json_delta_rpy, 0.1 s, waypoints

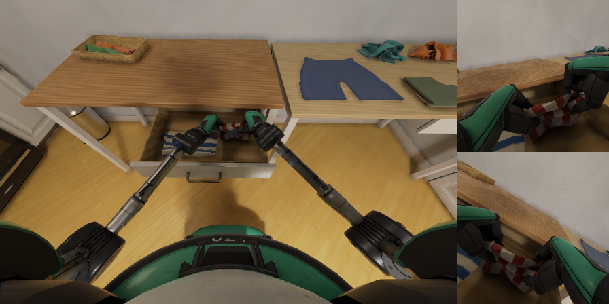R 548 -67 800, 33 20 -92, 94 1 34, 3, tips 16 25 124, 18 41 122, 6 45 63, -10 43 56, -22 42 51. L 550 17 787, 29 -56 -78, -94 -1 -34, 0, tips 15 -36 125, 17 -51 126, 6 -46 63, -10 -43 56, -22 -42 51. Base. Head 0 52. Camera 121 0 1295, 53 0 -85, 0 -100 0

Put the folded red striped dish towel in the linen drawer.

{"right": {"position": {"x": -19.0, "y": -0.5, "z": -16.6}, "rotation": {"roll": -0.7, "pitch": 2.8, "yaw": 0.0}, "grip": 0.00, "thumb": {"thumb_x": 0.2, "thumb_y": 12.5, "thumb_z": -3.0}, "index": {"index_x": 2.3, "index_y": -10.5, "index_z": -5.6}, "middle": {"middle_x": 0.0, "middle_y": 0.0, "middle_z": -0.1}, "ring": {"ring_x": -0.2, "ring_y": 0.3, "ring_z": -0.2}, "little": {"little_x": 0.7, "little_y": -0.8, "little_z": 0.7}}, "left": {"position": {"x": -15.9, "y": 0.0, "z": -13.8}, "rotation": {"roll": 0.1, "pitch": 1.2, "yaw": -0.1}, "thumb": {"thumb_x": 2.2, "thumb_y": -20.6, "thumb_z": -7.6}, "index": {"index_x": 4.0, "index_y": 19.8, "index_z": -8.7}, "middle": {"middle_x": 0.0, "middle_y": 0.1, "middle_z": -0.1}, "ring": {"ring_x": 0.1, "ring_y": 0.4, "ring_z": 0.1}, "little": {"little_x": 0.6, "little_y": 0.6, "little_z": 0.5}}, "base": {"forward": 0.1, "left": -0.7, "turn_left": 0.0}, "head": {"pan": 0.9, "tilt": -0.7}}
